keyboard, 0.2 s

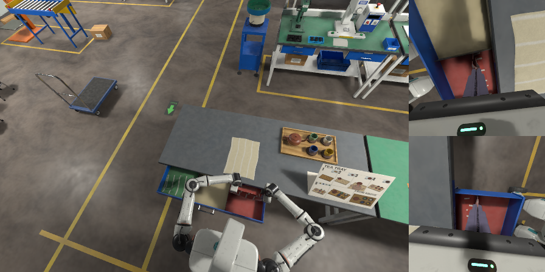R 328 1471 315, -5 100 2, -34 0 -94, 3. L 127 1470 387, 5 100 -1, 34 0 94, 3. Base. Camera 2284, -7 85 52, 100 8 0

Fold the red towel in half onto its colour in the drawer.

R> a3 f9 s8 x2 L> a3 f9 s8 x1
